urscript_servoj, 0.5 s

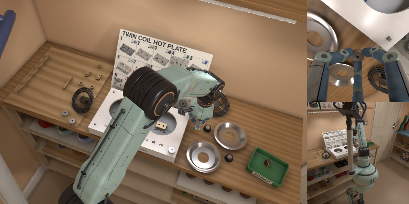R joints 25 29 93 5 50 -35, 472 -222 77, 1 0 -100, 99 12 1, 21, tips 0 -19 146, 16 9 145, -16 9 146. Torso joints 275. Base. Camera -177 -218 1030, 57 17 -80, 35 -94 5
servoj([0.4333, 0.5089, 1.6241, 0.0792, 0.8773, -0.6048])
rq_move(217)
set_thumb([0.000, -0.019, 0.146])
set_index([0.016, 0.009, 0.145])
set_middle([-0.016, 0.009, 0.146])
set_torso([0.275])
set_base([0.000, 0.000, 0.0000])

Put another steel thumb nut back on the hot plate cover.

servoj([0.3734, 0.4653, 1.6052, 0.0702, 0.9394, -1.4920])
rq_move(243)
set_thumb([0.000, -0.004, 0.138])
set_index([-0.002, -0.001, 0.135])
set_middle([0.002, -0.002, 0.136])
